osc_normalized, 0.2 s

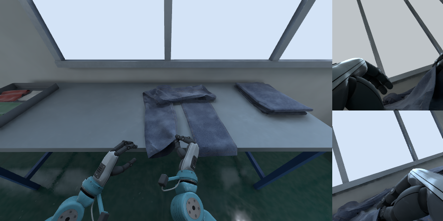R 478 -49 80, 88 40 -26, 48 -78 41, 0, tips 14 40 125, 22 48 125, 2 49 125. L 426 131 49, 64 -61 -47, -57 4 -82, 41, tips 15 -19 124, 21 -75 126, 4 -75 126. Base. Head 0 40. Camera 199 0 465, 77 0 -64, 0 -100 0

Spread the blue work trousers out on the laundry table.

[0.000, 0.000, 0.000, 0.000, 0.000, 0.000, 0.99, 0.000, 0.000, 0.000, 0.000, 0.000, 0.000, 0.000, 0.000, 0.000, -0.023, -0.027, -0.022, -0.181, 0.040, 0.111, 0.13, 0.000, 0.000, 0.000, 0.000, 0.000, 0.000, 0.000, 0.000, 0.000, 0.000, 0.000, 0.000, 0.000, 0.000]
